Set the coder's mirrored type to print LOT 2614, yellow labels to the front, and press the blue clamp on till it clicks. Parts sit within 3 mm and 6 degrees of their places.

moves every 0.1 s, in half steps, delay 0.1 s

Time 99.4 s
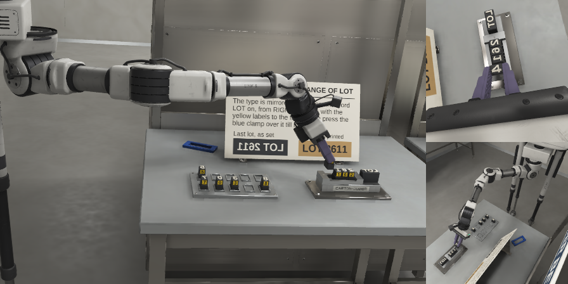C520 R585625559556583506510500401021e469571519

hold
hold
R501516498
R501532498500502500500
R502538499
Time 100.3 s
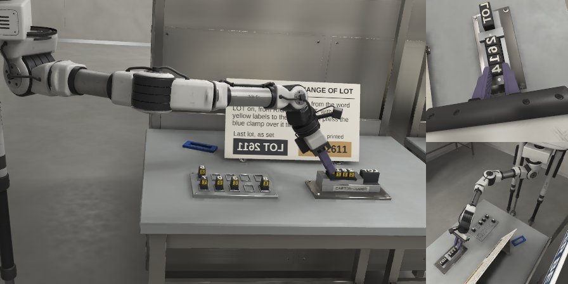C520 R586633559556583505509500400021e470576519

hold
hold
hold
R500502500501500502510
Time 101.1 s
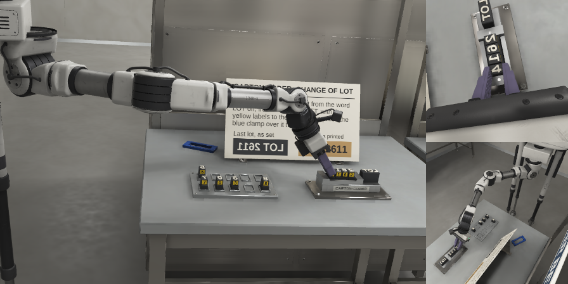C520 R586635559556583505509500400030e470576520

hold
R500500500
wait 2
R500478500
R495456504499500498503
R472446519
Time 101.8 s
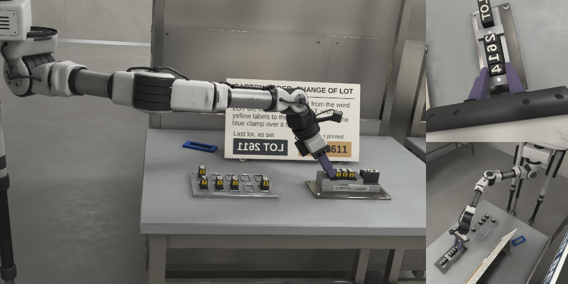C520 R586632559556583505509500400030e470574519

R446454535500500500506
R424476547
R413500553500500500509e472468462
R407516552e476474468
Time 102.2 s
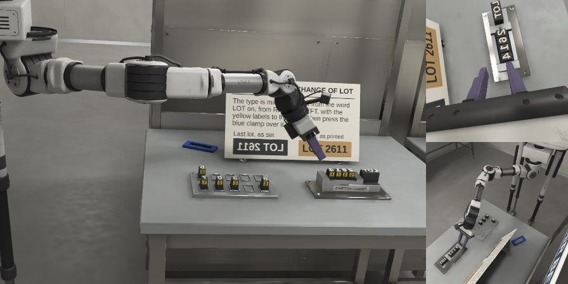C520 R576624565557582505509500400036e466568514

R404516549500500500503e477476471
R400518544501502502500e478480475
R399516538501504502503
R398512530501508502500
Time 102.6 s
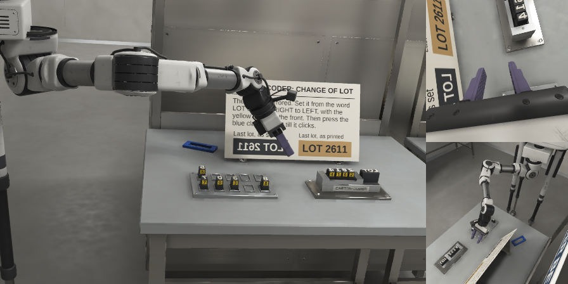C520 R556627575557582505509500400042e461563507

R397506524500510500504
R393504519500512500500
R393502519501514502503e487480491
R395498527501516502500e497478505
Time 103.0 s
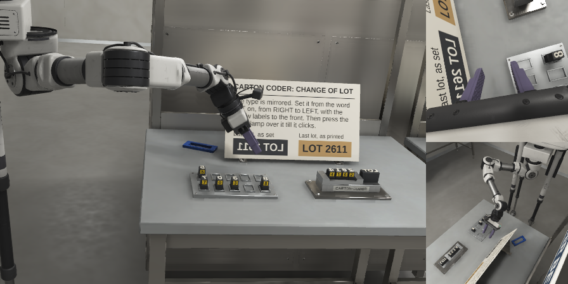C520 R532629581557582501501500400052e456559502

R400498536500518500504e510480520
R409500552500520500500
R422498569501522502504
R437500583499520502500
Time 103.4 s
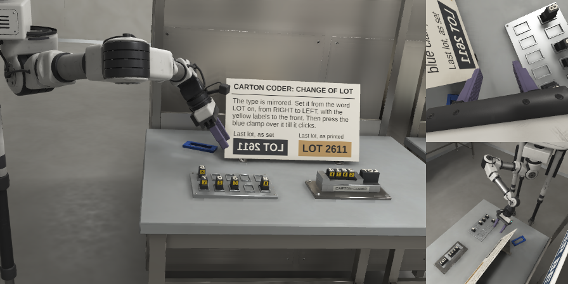C520 R514628587557582494489500401056e458556506

R448504592498520501503
R458510598500518500500e558510612
R465514600500516500503e550514614
R472524596500514500500e542524615
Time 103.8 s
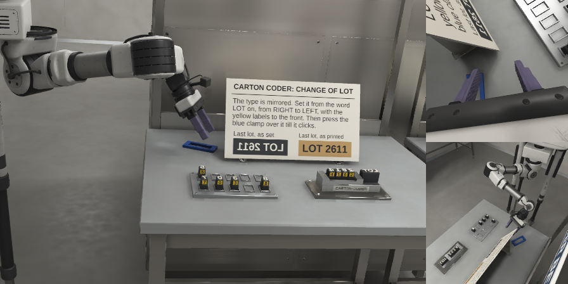C520 R502629608555582485474500403066e473558532

R477536586500514500500e533532605
R486542560
R493540533500504500500
R499524511
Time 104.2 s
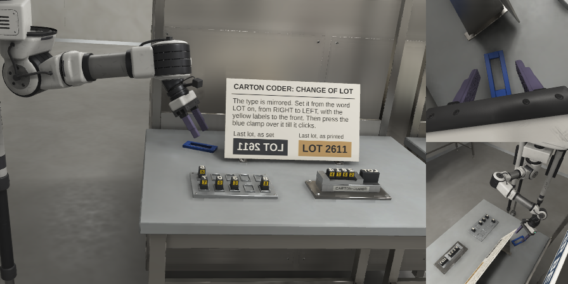C520 R498635623554582481467500406066e477563547

hold
hold
hold
R503516497
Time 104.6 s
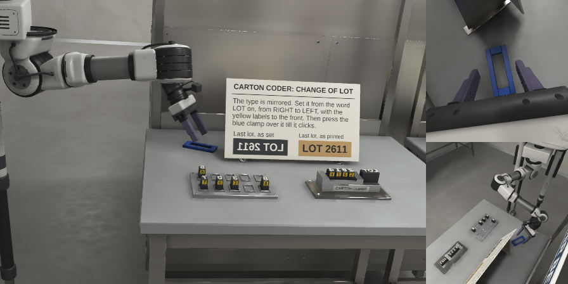C520 R497639624554582480466500406066e478565549

R508534493
R508542493
R503536497
R500522500502500499500
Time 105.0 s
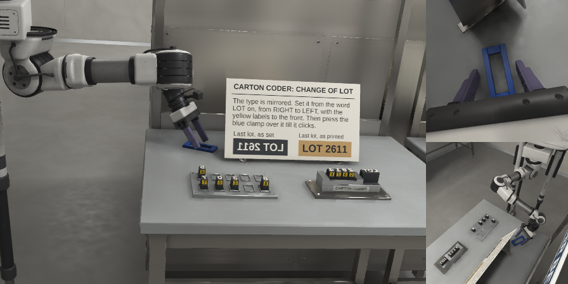C520 R499645623554582480466500406066e478569549

R500508500
hold
R499508498501500502464
hold
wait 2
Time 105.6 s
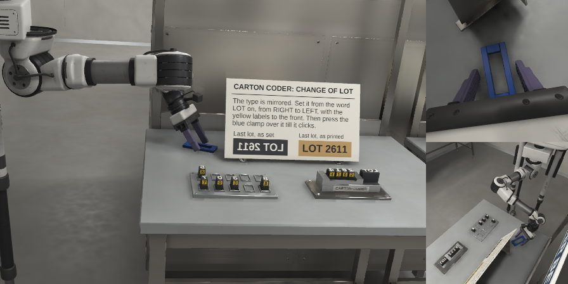C520 R499646623554582481466500406065e478570549

hold
hold
hold
hold
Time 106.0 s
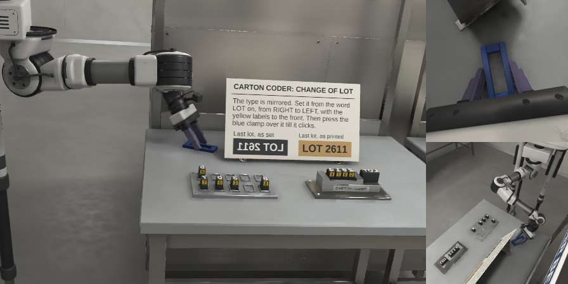C520 R498646623554582480466500406045e478570549

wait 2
R500486492500498500500
R495466476500496500500e492470467
R492454446502492499500e482456432
R488456418501488502500
R495468399501488502500
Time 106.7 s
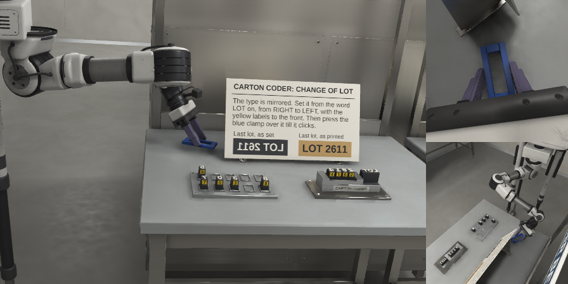C520 R497639616555582483470501405045e475563536

R509480395498488501500
R533486401498490501500
R555486411500492500500e444476410
R577484427
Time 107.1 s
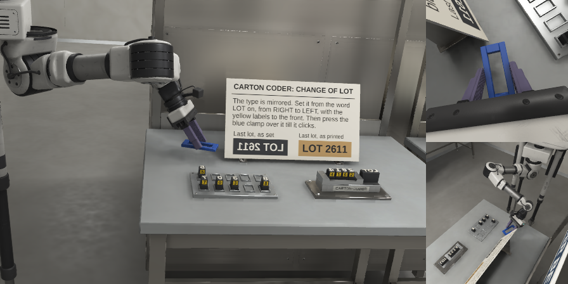C520 R501635595555582488478500402045e464557514

R591484442499498498500
R601484454
R605482461499498498500
R605482467
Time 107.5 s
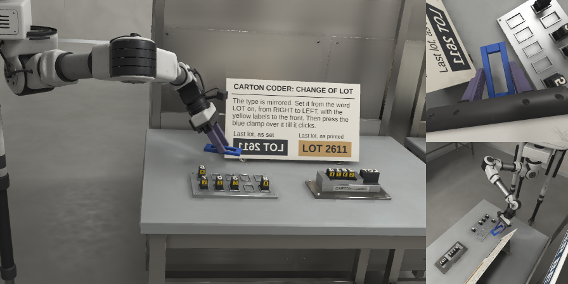C520 R518632584556582488480500402045e460556508

R606482471499496498500e507504508
R607484473499494498500e510504512
R607484473499492498500e513508515
R606482471502492499500e515514516
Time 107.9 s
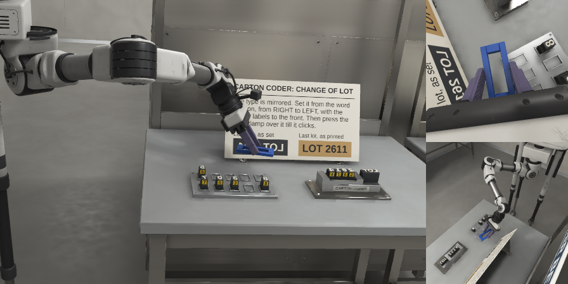C520 R540629577556582490482500402045e461557509

R606484471502490499500e515518516
R606484469500486500500
R603486468499484498500
R602488466499484498500
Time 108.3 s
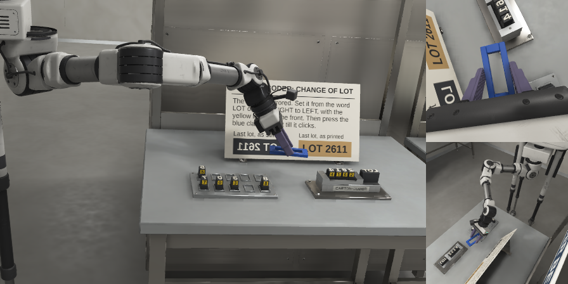C520 R565625570557582495491500400045e465562514

R604494463500482500500
R602502466500482500500
R595512468502482499500
R568524476499486498500
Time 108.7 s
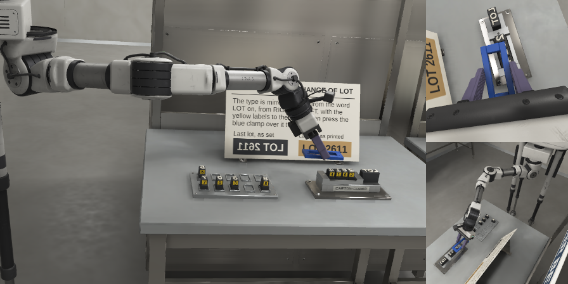C520 R586624562557582502504500400045e472572524

R540532486499492498500
R516522497
hold
hold
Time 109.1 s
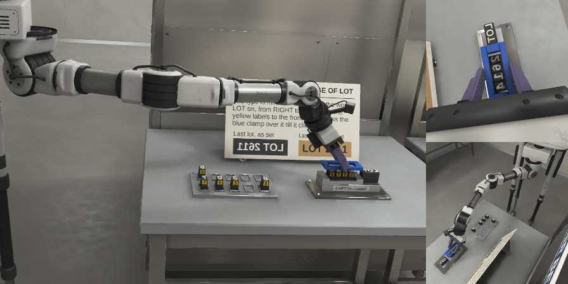C520 R594629559557582505509500400045e474576528

hold
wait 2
R501500502
hold
hold
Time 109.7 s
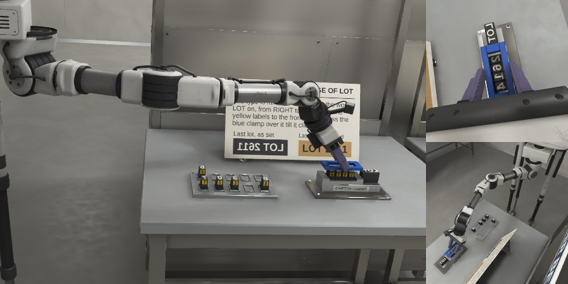C520 R593629560557582505509500400045e474576529

hold
R501512502500498500500e503502503
R501524502e503506503
R501530502
R502528499
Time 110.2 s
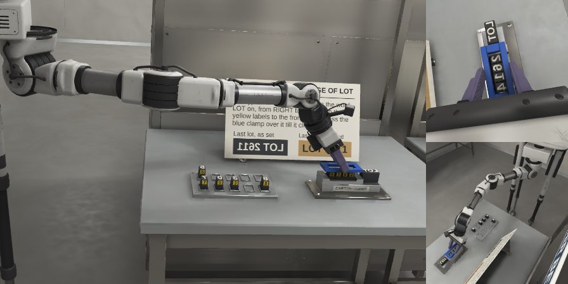C520 R594631560557582506510500400045e474577529

R500526500
R501522502
R500530500
R501536502
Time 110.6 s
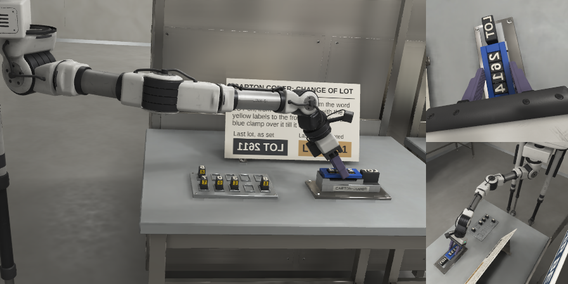C520 R594635560558581506510500400045e474579529

R501536502
R501536502
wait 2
R501526502
R501514502
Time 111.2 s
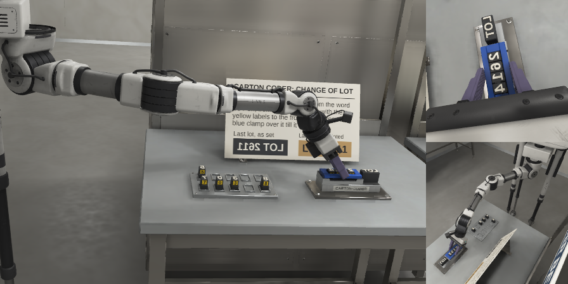C520 R594635560558581506510500400045e474579529

R501504502
R501496502
R501494502
hold
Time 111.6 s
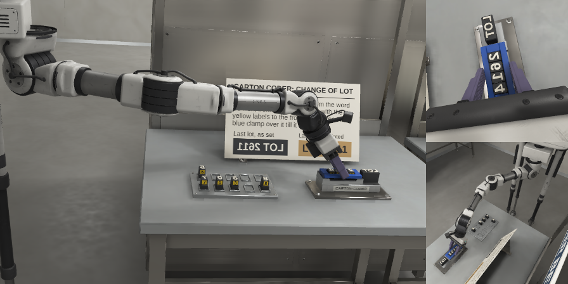C520 R594635560558581506510500400045e474579528

hold
R501494502501500502517
hold
hold
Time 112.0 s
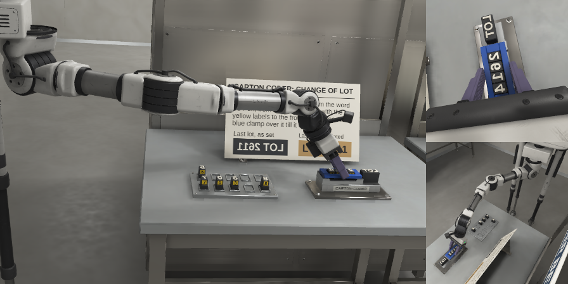C520 R594635560557582506510500400045e474579529

hold
hold
hold
R500492500
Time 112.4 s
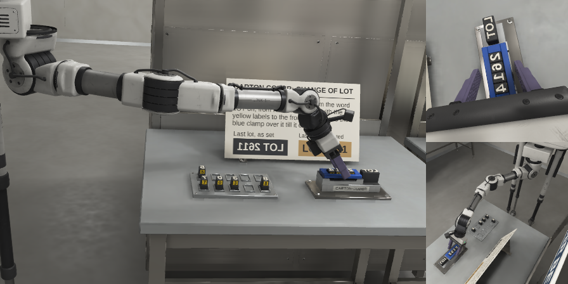C520 R594634560557582506510500400062e474579529

R498474501
R491452498e494466487
R480434495
R465428496
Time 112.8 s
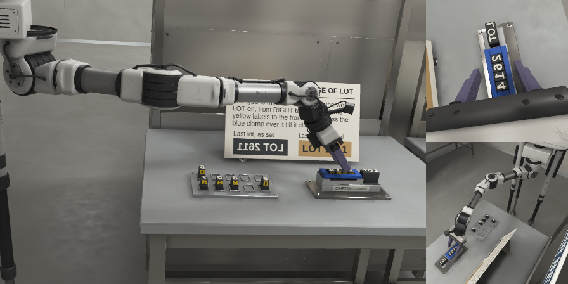C520 R593627560557582506510500400062e474575528

R451434496
R449450496
R460464497
R477480499
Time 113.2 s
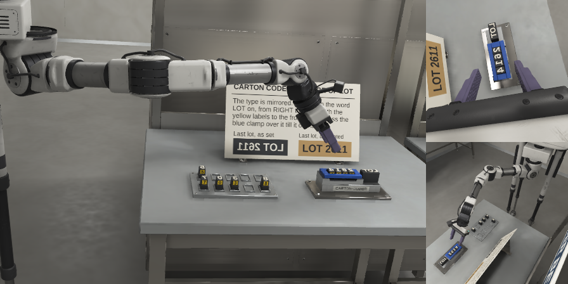C520 R583614559557582506509500400062e467565516

R489492499
hold
R500500500
hold
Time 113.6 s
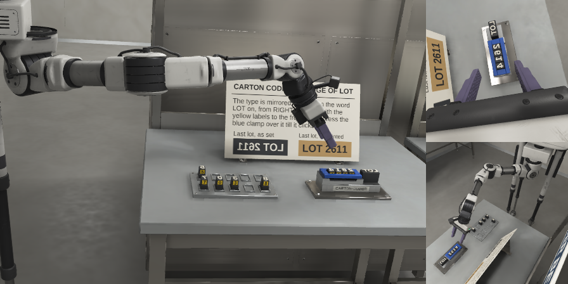C520 R581613559557582506510501400062e466564515

hold
hold
hold
hold
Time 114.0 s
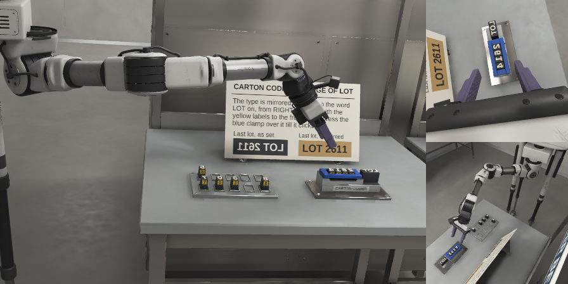C520 R581613559557582506510501400062e466564515

hold
